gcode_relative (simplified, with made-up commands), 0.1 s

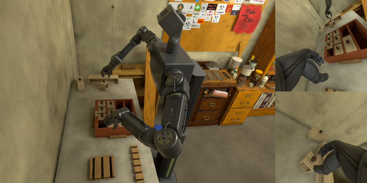R 398 -488 151, -1 1 -100, 91 -41 -1, 33, tips 13 16 105, 20 62 106, 5 62 106, -8 34 56, -18 33 50. L 384 158 229, 0 0 -100, -53 85 -1, 30, tips 12 -18 104, 20 -60 105, 5 -61 105, -9 -34 56, -18 -33 50. Base. Camera 430 903 1068, -18 -77 -61, -98 16 9

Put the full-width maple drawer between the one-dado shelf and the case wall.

T1 G91 G1 X5.3 Y-26.7 Z-0.7 A0.0 B-0.1 C-3.6 S32.9
T2 G91 G1 X0.0 Y0.0 Z0.0 A0.0 B0.0 C0.0 S30.2
